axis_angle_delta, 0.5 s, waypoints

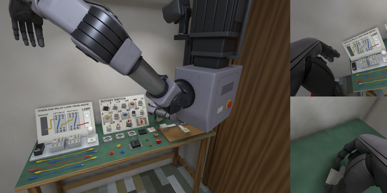R 592 -307 36, 22 1 -98, 5 -100 0, 29, tips 15 16 125, 23 77 126, 5 43 75, -11 40 67, -27 38 60. L 371 564 739, 0 0 -100, -100 0 0, 96, tips 15 12 123, 26 -105 124, 5 -106 125, -16 -106 122, -40 -102 103. Base. Camera -294 642 746, 70 -62 -35, -66 -75 1

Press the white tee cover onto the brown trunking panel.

right position: 0.0 -0.1 -1.8; gripper: 2.9; thumb: 0.0 0.0 0.0; index: 0.0 0.0 0.0; middle: 0.0 -0.1 0.0; ring: 0.0 0.0 0.0; little: 0.0 -0.1 -0.1
base: 0.0 0.0 0.0
